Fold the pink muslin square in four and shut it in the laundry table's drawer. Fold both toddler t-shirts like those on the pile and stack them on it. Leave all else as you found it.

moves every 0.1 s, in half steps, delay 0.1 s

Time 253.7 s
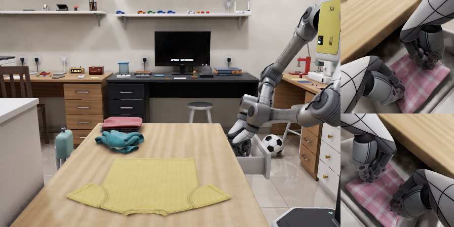C515 R585649629533594491407531479000t518547634i525556635m507554635r489551631e641570711 L588647604534594507592468475000t518452634i526443636m506446635r489445631e636570520

R500508500t501512495 L500510500t501491497i498507497
R501510498t501511496r500497500 L503512500t501492497m500502499
R503510500t501511496 L503510500t501493498i498506498
R504506501t501511496 L503504500t501492497
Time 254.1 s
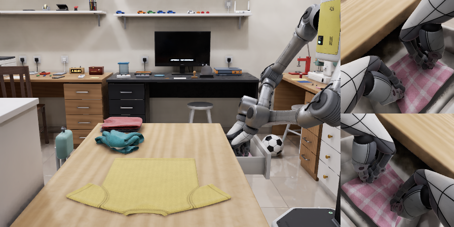C515 R583651630532594491407530479000t518547633i525556635m507554635r489554631e641570710 L587649604533594507592469475000t518453634i526444636m506446635r489445631e636571521

R506500499t501512495 L506500499t501491497i498507498
R508498499501500498500t501512495 L508498499t500493498i498506498
R511498499t501512495 L511500499500500497500t500493498
R513498500500500497500t501511496 L513500500t501486495i498510496m500504498r500504500
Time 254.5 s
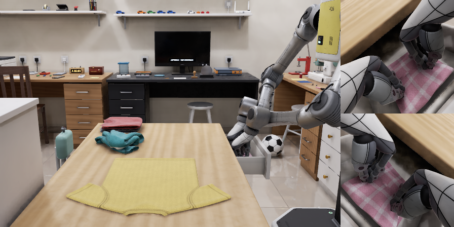C515 R584652630533594491407530479000t518547633i525556635m507554635r489551631e642571710 L587650604533594507592469475000t518453634i525443636m506446635r489445631e637571521

R514498501500500497500t501511496 L514498501500500497500t501486494
R514498501501500498500t501511496 L516498499t501486494i498510496
R514498498501500498500t501512495 L514498498500500497500t501487495
R510498497t501512495 L510498497t501487495
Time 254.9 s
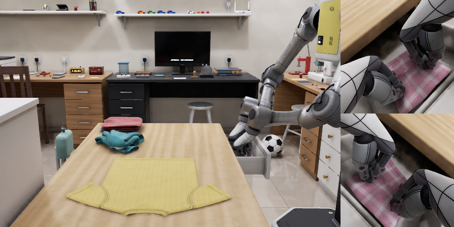C515 R587652630534594492408532479000t518547633i525556635m507554635r489551631e643571711 L590650604535593507591467475000t518452634i526444636m507446635r489448631e638571521

R506498499501500498500t501512495 L506498499t501487495
Rt501511496 Lt501487495
Rt501511496 Lt501487495
R502492501t501511496 L502492501t501487495e491494498
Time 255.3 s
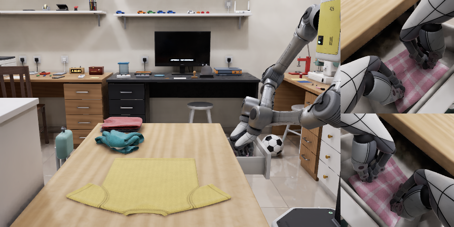C515 R588652630535593492408533479000t518547633i525556635m507554635r489551631e643571711 L591650604536593507591467475000t518452634i526444636m507446635r489449631e639571521

R502484501499500502500t501512496 L501484498499500502500t501487495
R499474502498500503500t501512496 L500474497500500503500t501487495
R499466502499500504500t501512495 L501466496502500504500t501487495
R498460503499500507500t501512495m500497498e494488518 L499462494501500506500t501487495
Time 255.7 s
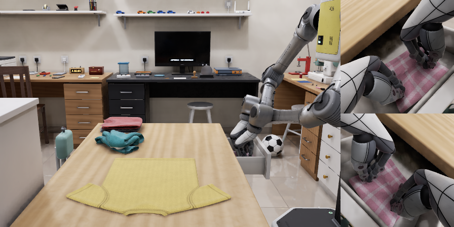C515 R588649630534594491408532479000t518547634i525556635m507554635r489551631e643570712 L591647604535593507591467475000t518452634i526444636m507446635r489449631e638570519

R498458503499500507500t501512495 L498460496502500507500t500494498i498506498m500501499r500496500
R496458505498500509500t501511496r500504500 L495458496503500510500t500494498
R497458508497500510500t501511496 L495456494503500512500t500494498
R494454511496500515500t501511496 L493452492503500515500t501493498
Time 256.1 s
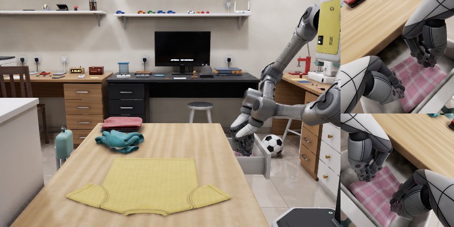C515 R587640630529595491406526479000t518547633i525557635m507554635r489552631e643568716 L590639603530595508593473475000t518453634i525443636m507446635r489446631e639569515

R490450510495500519500t501512496 L493450492505500519500t501493498e510492475
R486448512494500523500t501512496 L490448490507500523500t501493498e514492473
R486448512495500526500t501512496 L487446490506500525500t500494498i499506498e518494474
R487448513495500526500t501512495 L487448487506500525500t500495498e521494476
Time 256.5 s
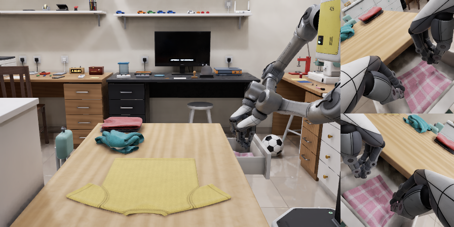C515 R584629632516598487403513478000t518547634i525557635m507554635r489555631e647567721 L588628601516598512596487474000t518453634i525443636m507446635r489445631e641568510

R490448510493500525500t501512495i498491497 L487450487508500526500t500495498m500501500e523496477
R491454511493500525500t501512495 L487454487507500523500t500494498
R491462511496500522500t501511496 L487458490507500521500t501493498m500502500
R491468508496500518500t501511496 L489468491505500519500t500494498
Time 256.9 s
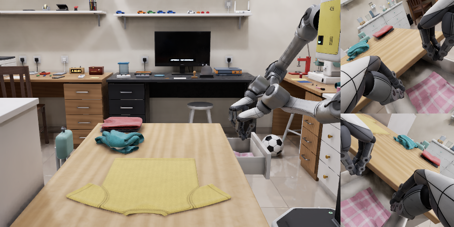C515 R580618635497599483403494478000t518548634i525557636m507554635r489555631e653566726 L584618599499599516596506474000t518453634i525444636m507445635r489445631e646567505

R492476507497500513500t501511496 L492476494503500515500t500495498i499505498m500501499
R498488503498500509500t501512496 L495486496t500497499i499504498
Rt501512496 Lt500496498
Rt501512495 Lt501492497i498506498m499502499
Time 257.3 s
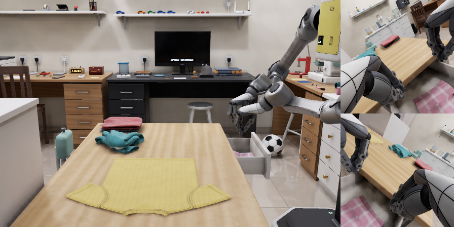C515 R578613636487597481404484478000t518547634i525557636m507554635r489555631e656566727 L581613598489598519595516475000t518453634i526444636m507446635r489445631e649567503

R502498501t501511496m499497499 L503500500t501489496i498508497m499503499
Rt501511496 Lt501487495i498510496
Rt501512495 Lt501488496i498509497
Rt501511496 Lt501489496i498508497
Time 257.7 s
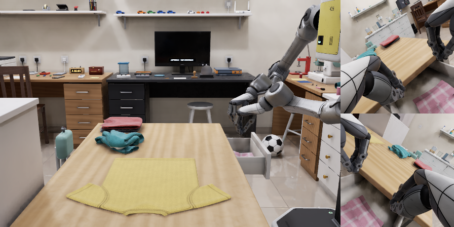C515 R578613636487597481404483478000t518547634i525557636m506554635r489555631e656566727 L581613597489598519595516475000t518452634i526444636m506446635r489445631e649567503

Rt501511496 Lt501490497
Rt501512495 Lt500493497i498507497m500501499
Rt501512496 Lt501493498
Rt501512496 Lt500493498i498506498
Rt501512495 Lt501490496i497508497m500502499
Rt501509496i499492497 Lt501491497i498504499
Rt501509496 Lt502484495i503481503m501495503r500496501
Rt501512495i498491496m500497498 Lt507462483i508444498m502455509r499475506
Rt501513495 Lt509455477i508418479m501413494r496438500
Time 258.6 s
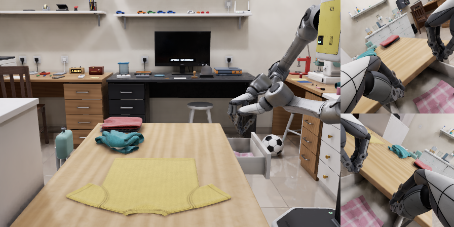C515 R578613636487597481404483478000t518547634i525556636m506554635r489555631e656566727 L581613597489598519595516475000t519450634i526439637m506445636r489444632e649567503

Rt501513496 Lt509461474i503428470m498408477r494417483
Rt501512496i498491497m500497499 Lt506476481i498456470m497435468r494432473
Rt501512496 Lt503489490i496482484m497473479r496463476
Rt501510496i498491497m500497499 Li497495494m499492492r498485486
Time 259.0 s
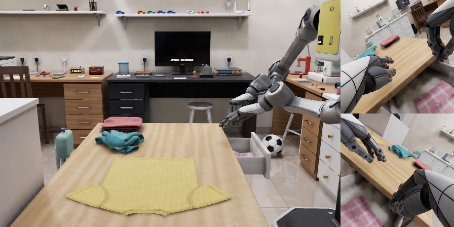C515 R578613636487597481404483478000t518548634i525557636m506554635r489555631e656566727 L581613597489598519595516475036t529401607i532352612m506345621r483360621e649567503

Rt500508497i498493497m500498499 Lt500500499i499506506m500517513r500500499
Rt500507497 Lt499505501i501514513m500570523r502544521
Rt501509497 Lt498513500i502527520m501611490r506598505
Rt501511496i499492497 Lt497516500i502523516m501596444r508604456
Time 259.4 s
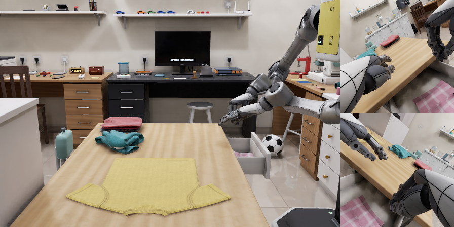C515 R578613636487597481404483478000t518547634i525557636m507554635r489555631e656566727 L581613597489598519595516475024t530398603i530353613m505363631r482358618e649567503

Rt501512496i498491497m500497499 Lt498513499m502548439r506564436
Rt501511496 Li500509504r502516454
Rt501509497i498492498m500498499 Lt500502498i499507503
Rt500506498i499494498 Lt500502501m500500496r500499494
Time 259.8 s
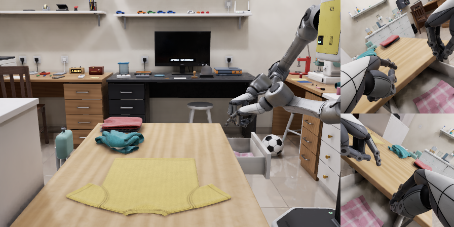C515 R578613636487597481404483478000t518548634i525557636m507554635r489555631e656566727 L581613597489598519595516475000t528413601i532376629m506458577r489461569e649567503

Rt500505498m499499499 Li500502501r500499496
Rt500504499i500498499 Lt500501501
Rt501508498i501506501m500504502r500501500 Lt500501501
Rt505525492i506545501m502534509r499512504 Lm500500497
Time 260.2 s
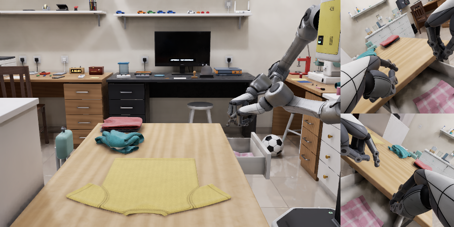C515 R578613636487597481404483478000t518546634i525556636m506554635r489555631e656566727 L581613597489598519595516475000t527414602i531381631m506457576r489459564e649567503

Rt508541481i508576486m501576500r497553504
Rt510546473i503584468m499595479r494582488
Rt508535475i499553471m497576466r493581471 Lm500500497
Rt505520483i496522483m497532480r496546474
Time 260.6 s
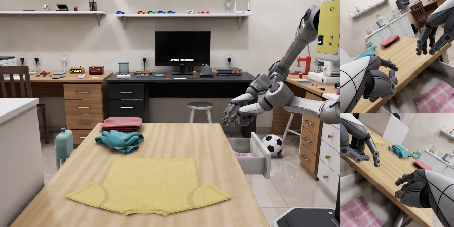C515 R578613636487597481404483478027t526585618i533630626m507627638r486606636e656566727 L581613597489598519595516475000t527415602i531381631m505457575r489459563e649567503

Rt501505495i498507493m499510491r498516487
Rt499498502i499498501m500493506r500503497 Lm501500497
Rt499495503i501490509m500449522r501473516
Rt498489500i502476519m500396502r505416513
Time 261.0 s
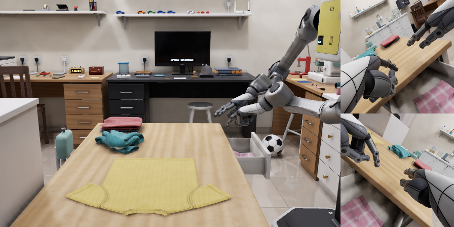C515 R578613636487597481404483478038t530602604i529653608m505660616r481652610e656566727 L581613597489598519595516475000t527415602i531381631m505457573r489459563e649567503

Rt498488497i502471519m501395451r507392471
Rt498487497i501478513m502438433r506423440 Lm500500497
Rt499493499i500488506r503473442
Rt499496501
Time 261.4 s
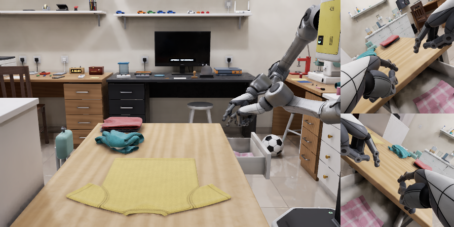C515 R578613636487597481404483478000t528590602i531623629m506543584r489542591e656566727 L581613597489598519595516475000t527415602i531381631m506457572r489459563e649567503

Rt500498500m500500495r500501491
Rt500499500 Lm500500498
R507504498499502494500t500499500 L506504502501498496500
R514508495499504489500m500500498 L511508506499496489500
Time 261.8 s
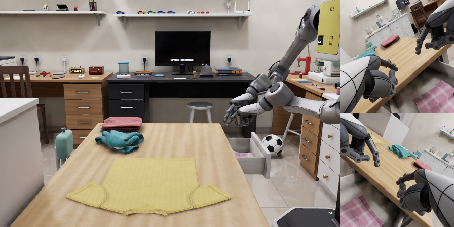C515 R578613636487597481404483478000t527586602i531619631m506543571r489541563e656566727 L581613597489598519595516475000t527415602i531381631m506456571r489459563e649567503

R518510494499506484500e484498495 L517512508498494483500
R519512495502506481500e481498492 L519514508499494482500
R521516496503506480500e483502489 L521516509499494479500
R522518494502506478500e487504487 L523516510497492478500
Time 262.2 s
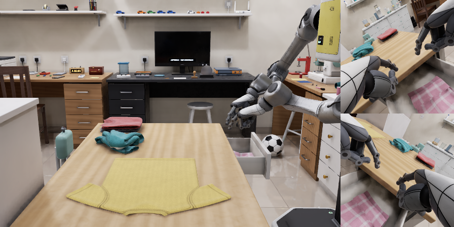C515 R582616635497598481402493482000t527586602i531619631m506544570r489541563e654566726 L585616599498598518597505478000t527415602i531381631m505456570r489459563e648568505

R522520494502508478500e485504486 L523518510497492478500
R521520493502506478500 L521520509496494479500
R519520495503504480500 L517522508498496480500
R517522498502502481500 L512524507498498483500
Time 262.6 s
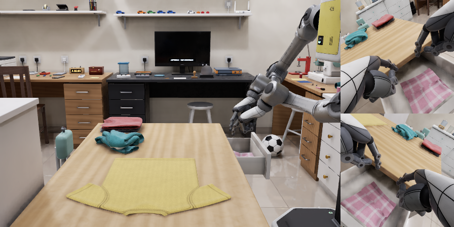C515 R587621634511598482401509487000t527586602i531619631m506544570r489541563e652567724 L590620601513598517598489483000t527415602i531381631m505456570r489459563e646569509

R514526498502502481500 L509526505497498485500
R511530499502502481500 L508528503497500485500e484496511
R512534501504500482500 L507534501498500486500e485496509
R510538503504500482500 L507540501497500488500
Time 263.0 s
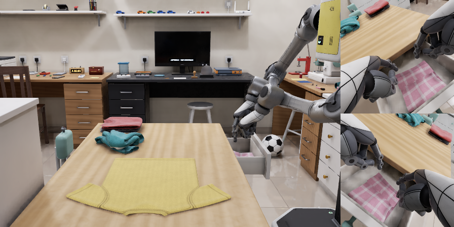C515 R590627634525595483403523489000t527586602i531619631m506544570r489541563e650568722 L592626602525596515596477485000t527415602i531381631m505456570r489459563e643569512

R509538505502500484500 L507544501499500489500
R509536505501500486500 L504542501497500490500
R508534503500500490500 L504538501499500492500
R504530501501500493500 L502532501
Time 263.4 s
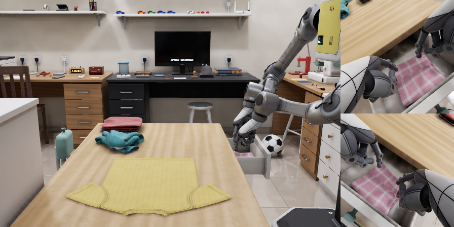C515 R593636635536592485407535489000t527586602i531619631m506544570r489541563e648568720 L593635602534593513594468485000t527415602i531381631m505456570r489459563e642570515

R503526500 L501526498
R503522500 L501522498500500500500
R502522501 L503522500
R502520501 L502520501
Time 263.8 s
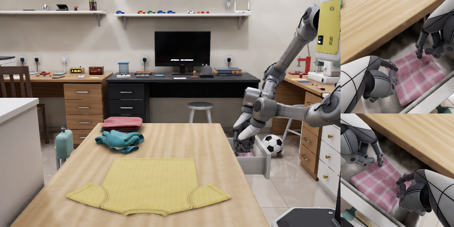C515 R593642635540591485408538489000t527586602i531619631m506544570r489541563e648569718 L593641602536592513593466485000t527415602i531381631m505456570r489459563e643571516

R502516501 L500516500
R501514498 L500512500
R498510499500500503500 L497510500500500503500
R497508500 L496508499
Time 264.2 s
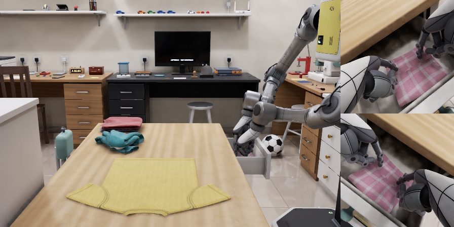C515 R593646635540591485408538489000t527586602i531619631m506544570r489541563e649570717 L593645602536592513593466485000t527415602i531381631m505456570r489459563e643572518

R496506502501500506500 L493506499501500506500
R494506501498500509500e502500501 L491504498501500508500e500500500
R492504501499500512500 L490504500501500511500e503502500
R488504503499500512500 L487504500503500512500e506504502
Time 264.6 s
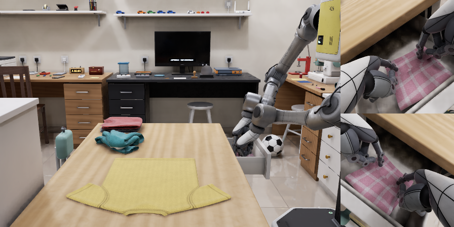C515 R592648635536592485407535489000t527586602i531619631m506544570r489541563e649571716 L592647602533593514594469485000t527415602i531381631m505456570r489459563e644573518

R486504505497500513500 L486504502503500512500e510506503
R485502503498500516500 L484504501502500514500e512506504
R488504503498500516500 L486504502503498515500e514508505
R488504503499500514500 L488504503503498515500
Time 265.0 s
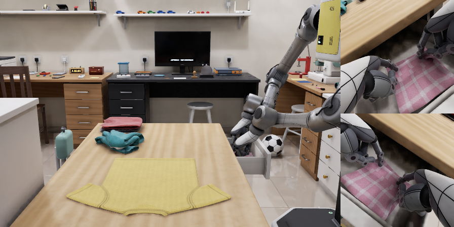C515 R588648636527595484404526488000t527586602i531619631m506544570r489541563e652571717 L588648603524596515596478484000t527415602i531381631m505456570r489459563e646574519

R488504503499500514500 L488504503502500514500
R488504503497500513500 L488504503502500514500
R489506501497502513500 L486506502502500514500
R487506500497502513500 L486506499502500514500
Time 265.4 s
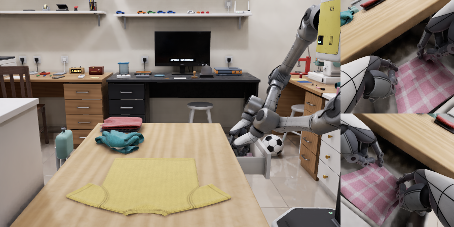C515 R585649637518597483402516488000t527586602i531619631m506544570r489541563e655573716 L584649603514598517598488485000t527415602i531381631m505456570r489459563e649576520

R487508500499500514500 L484506501503500515500
R488508503499500514500 L486508502503500515500
R486508505499500514500 L488510503503500515500
R485508503498500516500 L486508502503500515500
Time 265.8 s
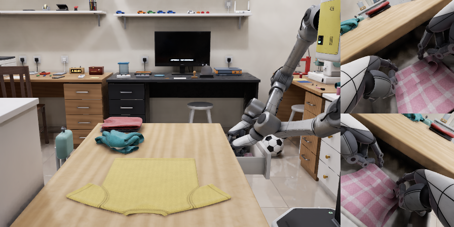C515 R581651637508598482401506488000t527586602i531619631m506544570r489541563e658575714 L580651604504598518599499484000t527415602i531381631m505456570r489459563e652577522

R486508502498500516500 L484508501502500517500
R486508502497500513500 L486508502503500515500
R488508503499500512500 L489508501503498512500
R489508504499500512500r500500501 L490508500501498511500
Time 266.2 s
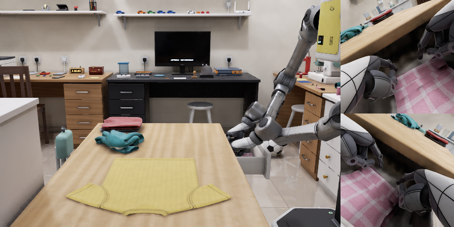C515 R577653637498598481401496488000t527586602i531619631m506544570r489541563e662577712 L577653604493598520598510484000t527415602i531381631m505456570r489459563e656580525

R492508504498502509500 L492506501501500511500
R494504505498502506500 L496504502501500508500
R498502506498500503500
hold
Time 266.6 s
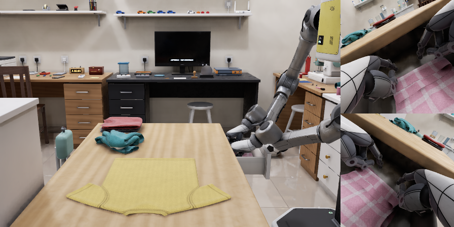C515 R575654637491598481401489488000t527586602i531619631m506544570r489541564e665579709 L575655604486597521597517485000t527415602i531381631m505456570r489459563e659581528

hold
R504490505497502498500 L506488499500500497500e490494487
R506480505496502495500r501500500 L511476499499500494500e486490476
R510472503498500493500 L514470498499500492500
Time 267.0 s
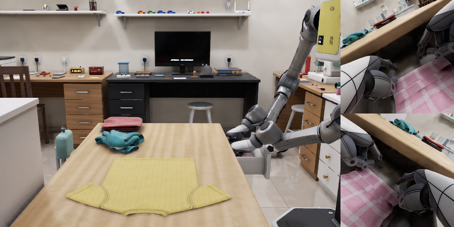C515 R575653637491598481401489488000t527586602i531619631m506544570r489541564e665579709 L575654604487597521597517485000t527415602i531381631m505456570r489459563e659581528

R516470499500500490500e481484528 L520470498499500489500
R520472498500502487500r500500499e476482524 L522472497498500486500
R521476493501502483500e472484519 L525478497496502482500
R525478491503500477500 L528480497496502476500
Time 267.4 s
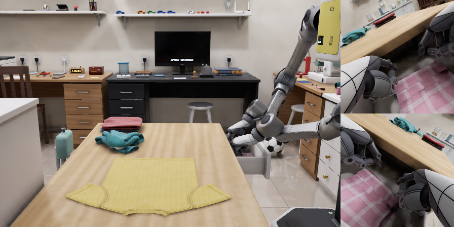C515 R578648637498598480401495488000t527586602i531619631m506544570r490541564e662576714 L579648604494598520598509485000t527415602i531381631m505456570r489459563e656579522

R531480489504498472500 L532480495495500471500
R533478487503500470500 L533482493493500469500
R533480487505500468500 L534482496493500469500
R531484489505498468500 L532484497495500471500e462480490
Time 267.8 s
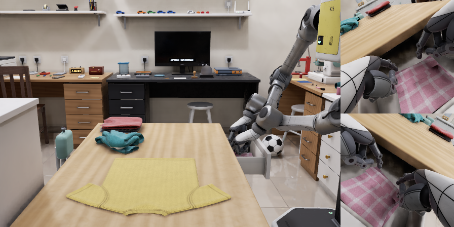C515 R585644635515597482402513489000t527586602i531619631m506544570r490541563e656573717 L586644603513598517598490485000t527415602i531381631m505456570r489459563e651575518

R527486491504498472500 L528486497497502472500e463482492
R523490493503500477500 L522490497497502478500e475488496
R516494495502500484500 L518494499497500485500e484494501
R512500497502500491500 L511500499497500490500
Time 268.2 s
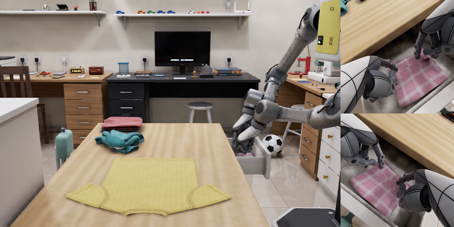C515 R591642633534593485406533489000t527586602i531619631m506544570r490541563e650571716 L592642602531594515595471485000t527415602i531381631m505456570r489459563e645572516

R507506501501500496500 L508506499
R504514501501500496500 L506512499
R503518500 L504518501
R504518498 L502518501498500499500
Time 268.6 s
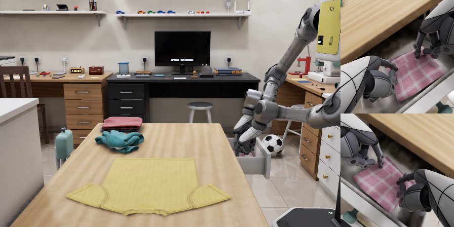C515 R593644633539591485408538490000t527586602i531619631m506544570r490541563e649571716 L594643602535593514593467485000t527415602i531381631m505456570r489459563e644572516

R503516500 L502516501
R500512500 L500512500
R499508502500500503500 L498508499500500503500
R497506500499500504500 L497506500502500504500
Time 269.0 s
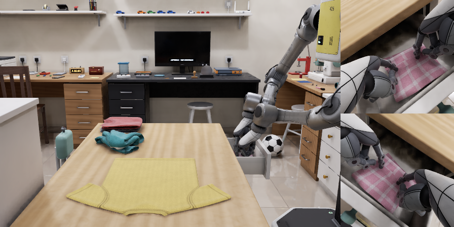C515 R593648633539591485408538489000t527586602i531619631m506544570r490541563e649572714 L594647602536592513593466485000t527415602i531381631m505456570r489459563e645573518

R494504501498500506500 L494504501502500507500
R493504502498500509500 L492504501501500508500
R492504504500500510500 L489504501501500508500
R488504503500500510500 L486504502503500510500
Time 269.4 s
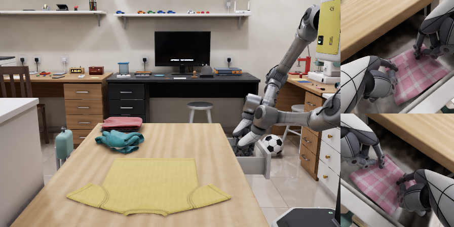C515 R592649633535592485407534489000t527586602i531618631m506544570r490541563e650572714 L593648602532594514594470485000t527415602i531381631m505456570r489459563e646574518

R485502503499500512500 L486502502503500512500
R488502503497500513500 L484504501502500514500
R488502503497500513500e506500502 L483504502502498514500
R488502503499500512500 L484502505503498512500
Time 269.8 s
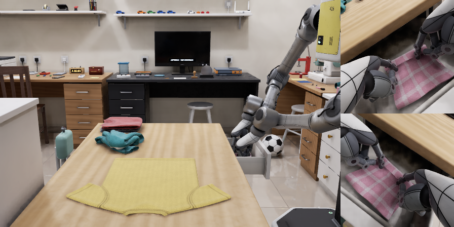C515 R588650634528595484404526489000t527586602i531618631m506544570r490541563e652573714 L589649602524596515596478484000t527415602i531381631m505456570r489459563e648575519

R486502505500500513500 L485504503503500512500
R488504503499500512500 L486504502501500511500
R488506503497500513500 L488504499501500511500
R488506503497502513500 L489504501503500512500
